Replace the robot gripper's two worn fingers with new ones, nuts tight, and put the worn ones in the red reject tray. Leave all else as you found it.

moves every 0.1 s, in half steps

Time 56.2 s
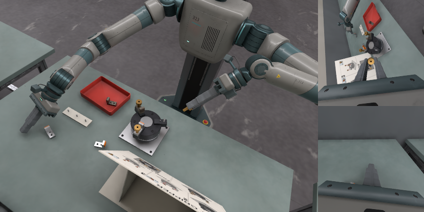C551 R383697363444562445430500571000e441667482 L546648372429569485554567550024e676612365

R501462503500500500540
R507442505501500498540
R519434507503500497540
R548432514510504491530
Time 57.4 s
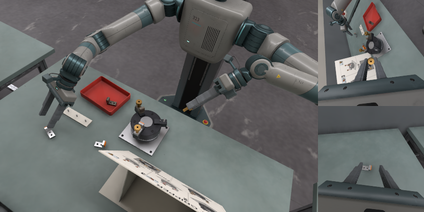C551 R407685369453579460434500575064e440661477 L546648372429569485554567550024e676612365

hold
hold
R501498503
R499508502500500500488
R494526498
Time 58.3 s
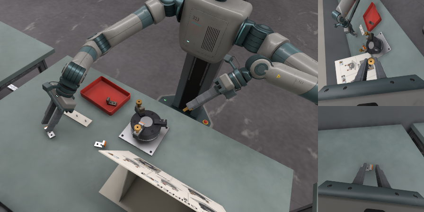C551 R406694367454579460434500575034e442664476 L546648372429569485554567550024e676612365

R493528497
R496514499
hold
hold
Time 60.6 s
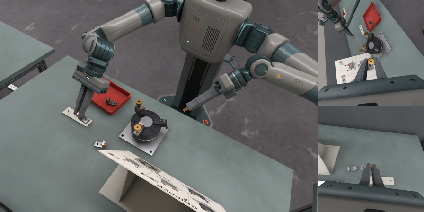C551 R445669369469581451415499553011e440654472 L546648372429569485554567550024e676612365

R645444512503466497500e506454468
R646444510501466496500e509454465
R648446510499468497500e509448465
R648450510499468497500e515452459
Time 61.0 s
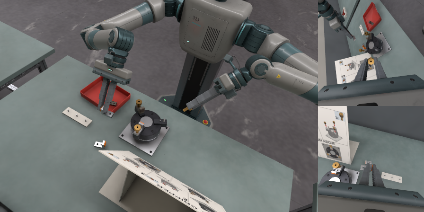C551 R468660370479582447407500536011e441646467 L546648372429569485554567550024e676612365

R650460511498466499500
R653474513498466499500
R656484511496464499500e527472457
R656494511496466500500e529474456
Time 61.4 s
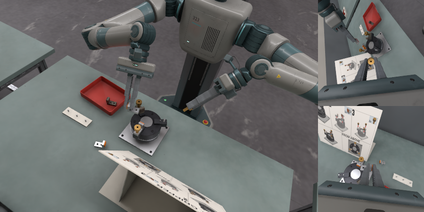C551 R493655371489581443402500519011e445641460 L546648372429569485554567550024e676612365

R650502511494466500500
R632526511494470500500
R605548510494476500500
R567562508
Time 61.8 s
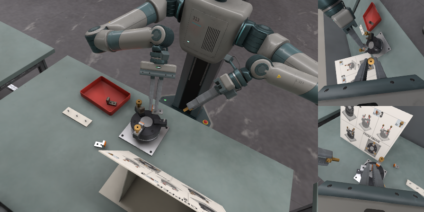C551 R515658372499579439400500502011e450641453 L546648372429569485554567551024e676612365

R536560507498492499500
R513540505
hold
hold
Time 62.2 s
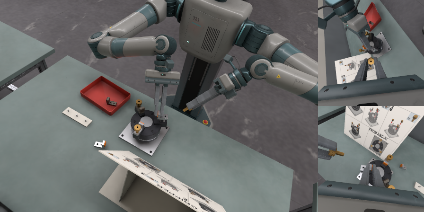C551 R519666373501579438400500498011e452647453 L546648372429569485554567550024e676612365

hold
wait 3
R499500504
hold
hold
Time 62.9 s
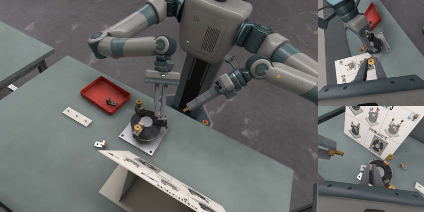C551 R519666373501579439400500498011e452647453 L546648372429569485554567551024e676612365

R499498504
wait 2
R497498503
R497500503499498497500
R497502503
R499506504
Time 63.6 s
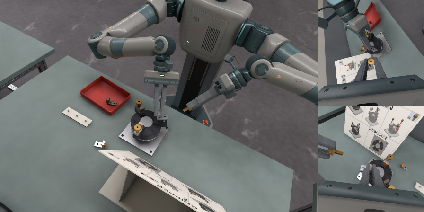C551 R519667373502579438400501498011e451647454 L546648372429569485554567550024e676612365

R499512502
R501516503
hold
hold
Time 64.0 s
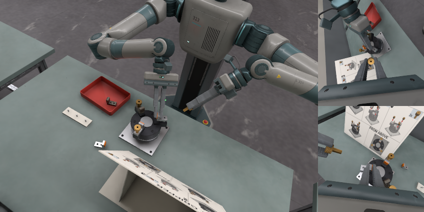C551 R519669373502579438400501497011e451649455 L546648372429569485554567550024e676612365

R499500504
hold
hold
R499506504
R499514504
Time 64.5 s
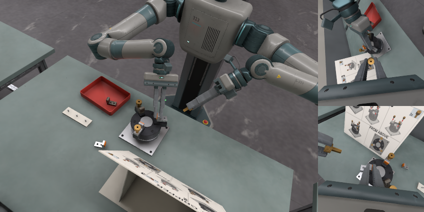C551 R519670373502579438400501497011e451650455 L546648372429569485554567551024e676612365

R499520504
R499518504
R499512504
hold
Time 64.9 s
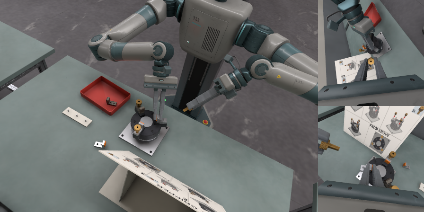C551 R519673373503578438400501497011e451652456 L546648372429569485554567551024e676612365

hold
hold
R499500504500500500510
hold
hold
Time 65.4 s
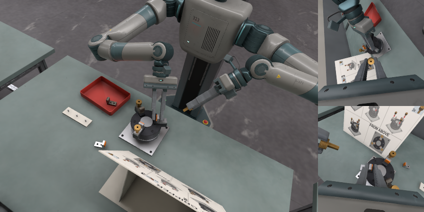C551 R519673373502578438400501497021e451652456 L546648372429569485554567550024e676612365

hold
hold
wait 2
R499486502
R499474502
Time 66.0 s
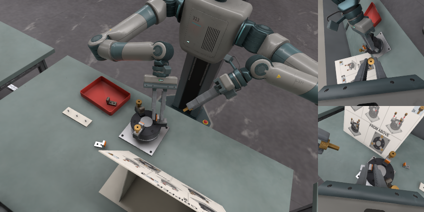C551 R519672373502578438400501497021e451652456 L546648372429569485554567551024e676612365

R499456502
R499446504
R498434506
R495424509500502500500
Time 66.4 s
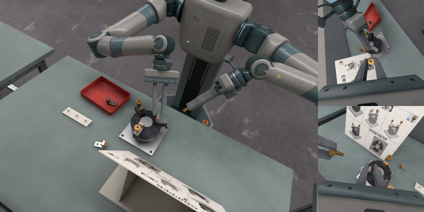C551 R519663373502578438400501497021e451647454 L546648372429569485554567550024e676612365

R482410521500506500500
R467398537497510501500e479428505 L499498504501500498500
R447392557495514502500e456402531 L492500505502500490500
R433396571493518502512e441388555 L481504506503500480500
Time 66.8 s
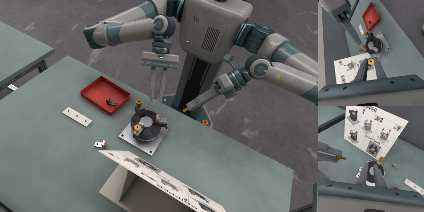C551 R513647379498577437400500503021e448635455 L546648372431571485556565551024e675612365

R423398580493522502500 L467510507506500468500
R422402584491522501521e439382584 L459512508509500459500
R422404582491522501500e445388589 L455516507509500452500
R422404582490522503500e448386600 L455514507511500448500
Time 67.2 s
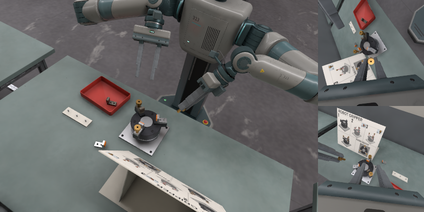C551 R500632391489574433401500516044e438616467 L539651372449585489569548554024e658604360

R427408580491520501500e457408597 L456512509511500448500
R431412575491518501500 L456510509511500447500
R443428562493516502500 L455510511510500446500
R456446548495512502500 L456514509509500448500
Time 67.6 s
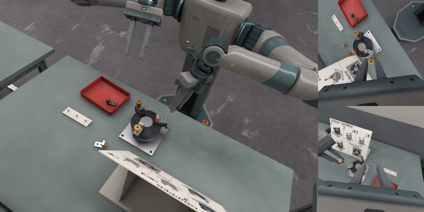C551 R490618403482570431403500525044e432603482 L532653374477597495580522556024e633596358

R474466529 L460530509509500452500
R488482515498504499500 L467546507508498460500
L479556505506498472500
L489556502501500485500
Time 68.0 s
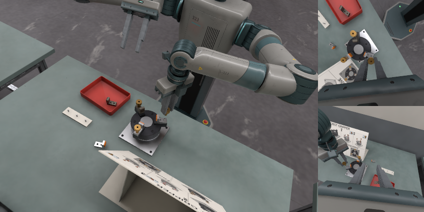C551 R487615405481569431404501528044e431601486 L526661374499600500582501557024e612595360

L497540501
hold
L504506501500500500500
hold
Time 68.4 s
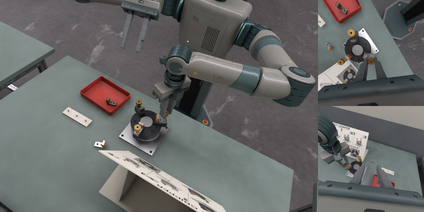C551 R487615405480569431404501528044e431601486 L526664374500600500582500557024e610597359

hold
hold
hold
R506498502
R506498500 L504498500
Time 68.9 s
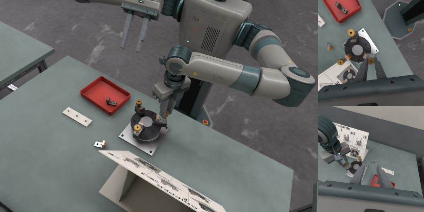C551 R487615405480569431404501528044e431601486 L526665374500600500582500557024e610598359

hold
hold
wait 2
L501500503
L501504503
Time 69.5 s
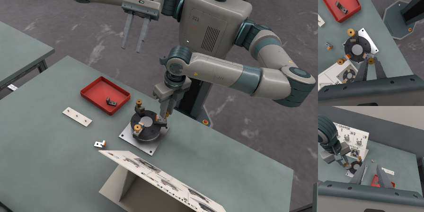C551 R488615405480569431404501528044e431601485 L526665374500600500582500557024e610598359

L501506503
L501508503
L501508503
L503510503
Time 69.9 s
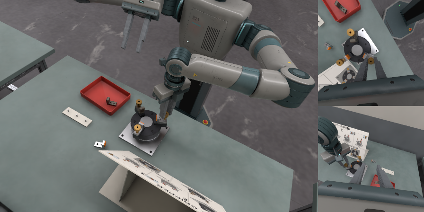C551 R488615405480569431404501528044e431601485 L526666374500600500582500557024e610598359

L504510501
L502510501
hold
hold
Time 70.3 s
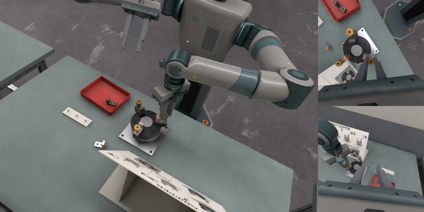C551 R488615405480569431404501528044e431601485 L526668374500600500582500557024e610599359

L501502503500546500500e496502500
L501502503500592500500
L501502503500630500500
L502502501500642500500
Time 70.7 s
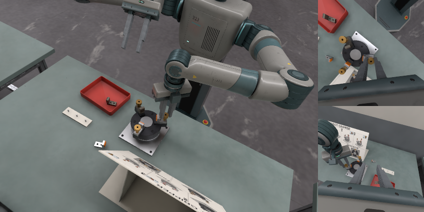C551 R488615405480569431404501528044e431601485 L526668374500600500598500522024e610600359

L502502501500648500500
L502502501500648500500e497522497
L501502503500650500500
L501502503500650500500
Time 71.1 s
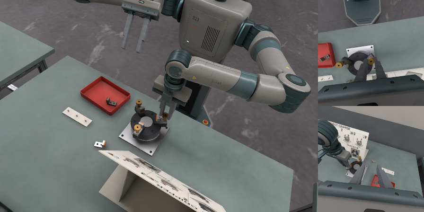C551 R488615405480569431404501528044e431601485 L526668374500600500582500443024e610604358

L501502503500650500500
L501502503500648500500e494518498
L501502503500648500500
L501502503500650500500
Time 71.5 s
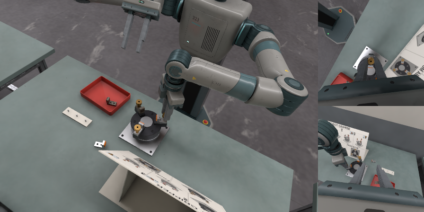C551 R488615405480569431404501528044e431601485 L526668374500600500513500401024e610606358

L501502503500650500500
L501502503500650500500e496516499
L501502503500650500500
L501502503500650500500
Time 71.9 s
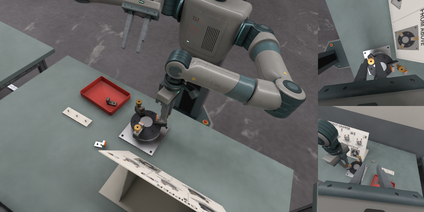C551 R488615405480569431404501528044e431601485 L526668374500600500435500424024e609609357

L501502503500648500500
L501502503500648500500e494514500
L501502503500650500500
L501502503500650500500
